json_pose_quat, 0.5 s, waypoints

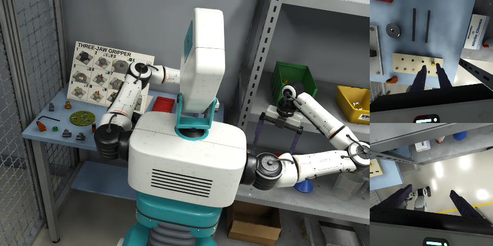R 349 -320 182, 0 0 -100, -34 -94 0, 128. L 497 -17 83, -1 0 -100, 28 -96 -1, 32. Base. Camera -704 -27 969, 81 5 -58, 15 -98 12
{"right": {"position": [0.349, -0.320, 0.182], "rotation": [0.002, 0.985, -0.171, -0.002], "gripper": 0.128}, "left": {"position": [0.497, -0.017, 0.083], "rotation": [0.003, -0.990, -0.143, 0.005], "gripper": 0.032}, "base": [0.000, 0.000, 0.000]}

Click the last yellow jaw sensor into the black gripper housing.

{"right": {"rotation": [-0.002, 0.985, -0.171, -0.002]}, "left": {"position": [0.500, -0.023, 0.068], "rotation": [0.001, -0.990, -0.143, 0.000]}}
